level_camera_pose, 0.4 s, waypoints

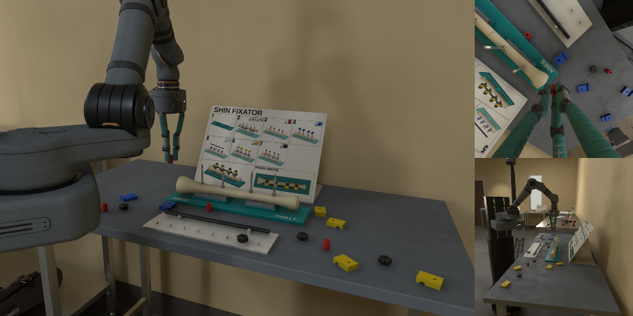R -197 280 1059, 0 100 0, -38 0 -92, 14. Base. Camera 1273, 1 26 97, 100 -2 0
R451570515500600500462500408014 B500500500

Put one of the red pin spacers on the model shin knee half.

R474568516500600500462500408009
